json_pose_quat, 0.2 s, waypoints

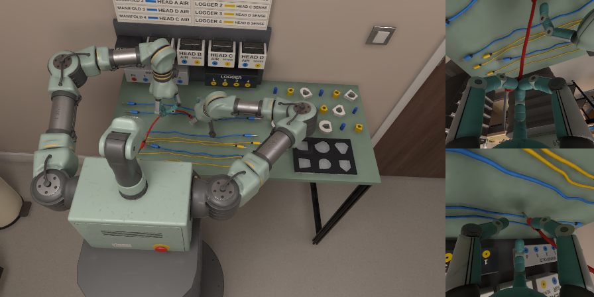R 516 -124 922, 45 31 -84, 8 92 38, 44, tips 0 -30 146, 26 15 147, -26 15 147. L 427 -10 1036, -23 0 -97, 16 -99 -4, 1, tips 0 6 134, 10 -7 133, -6 -3 134. Base. Camera -339 -192 2035, 53 -2 -85, 3 -100 5
{"right": {"position": [0.516, -0.124, 0.922], "rotation": [0.219, 0.085, 0.955, 0.180], "gripper": 0.044, "thumb": [0.000, -0.030, 0.146], "index": [0.026, 0.015, 0.147], "middle": [-0.026, 0.015, 0.147]}, "left": {"position": [0.427, -0.010, 1.036], "rotation": [0.010, -0.990, -0.082, 0.113], "gripper": 0.001, "thumb": [0.000, 0.006, 0.134], "index": [0.010, -0.007, 0.133], "middle": [-0.006, -0.003, 0.134]}, "base": [0.000, 0.000, 0.000]}

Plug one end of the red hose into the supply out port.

{"left": {"position": [0.427, -0.011, 1.036], "gripper": 0.000, "thumb": [0.000, 0.001, 0.130], "index": [0.004, -0.002, 0.129], "middle": [0.000, 0.000, 0.129]}}
